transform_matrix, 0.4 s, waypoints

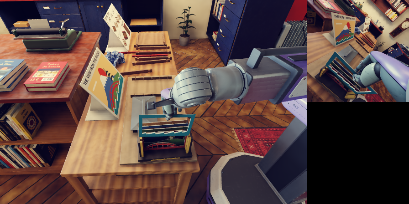R 635 -107 253, 1 -1 -100, -8 -100 1, 0, tips 15 39 122, 20 54 121, 4 53 123, -13 52 119, -28 50 106. Base. Camera 781 266 680, -19 -71 -68, -96 27 -1
matrix: 0.997 -0.078 0.012 0.635 -0.078 -0.997 -0.011 -0.107 0.013 0.010 -1.000 0.253; gripper: 0.000; thumb: 0.015 0.039 0.122; index: 0.020 0.054 0.121; middle: 0.004 0.053 0.123; ring: -0.013 0.052 0.119; little: -0.028 0.050 0.106
base: 0.000 0.000 0.000

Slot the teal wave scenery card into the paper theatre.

matrix: 0.996 -0.079 0.031 0.630 -0.079 -0.997 -0.010 -0.105 0.032 0.007 -0.999 0.241; thumb: 0.015 0.045 0.120; index: 0.021 0.052 0.120; middle: 0.004 0.050 0.122; ring: -0.013 0.051 0.119
